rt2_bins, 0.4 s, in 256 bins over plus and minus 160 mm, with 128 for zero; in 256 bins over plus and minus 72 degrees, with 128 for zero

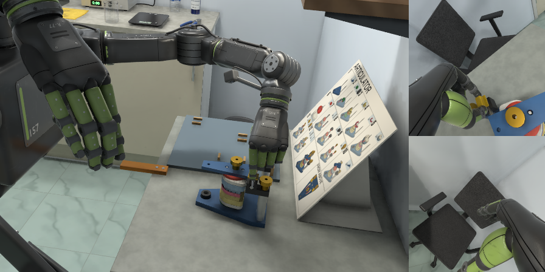R 357 -310 379, 0 0 -100, 86 -51 0, 96, tips 15 -12 123, 21 106 124, 4 106 125, -13 107 122, -28 104 102. L 552 41 137, -3 -2 -100, -1 100 -1, 6, tips 15 -32 124, 15 -62 125, 7 -45 63, -10 -43 56, -22 -42 51. Base. Camera 583 -726 645, -16 85 -49, 97 22 7

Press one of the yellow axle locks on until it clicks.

0 128 128 128 128 128 128 0 128 128 128 128 128 128 128 128 128 128 128 128 128 128 128 128 128 124 128 128 128 255 128 128 128 128 128 128 128 128 128 128 128 128 128 128 128 128 128 128
